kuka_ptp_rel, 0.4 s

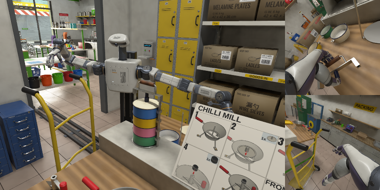R joints 72 106 -31 119 115 -70 31, 384 -384 366, 20 36 -91, 98 -4 20, 96, tips 15 -12 123, 21 106 124, 4 106 125, -13 107 122, -28 104 102. L joints 62 71 -40 32 75 -58 -15, 500 819 72, 0 0 -100, -85 -52 0, 70, tips 15 -4 124, 21 -88 125, 4 -89 125, -12 -88 121, -28 -85 110. Torso joints 614. Base. Camera 1512 574 638, -91 -24 -34, -27 96 2

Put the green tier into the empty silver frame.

R: PTP_REL {A1 0.03, A2 0.05, A3 -0.03, A4 0.04, A5 0.03, A6 0.03, A7 -0.01}
L: PTP_REL {A1 1.70, A2 0.05, A3 0.14, A4 -0.06, A5 -1.23, A6 -1.30, A7 -0.06}
L: GRIP(54.9)
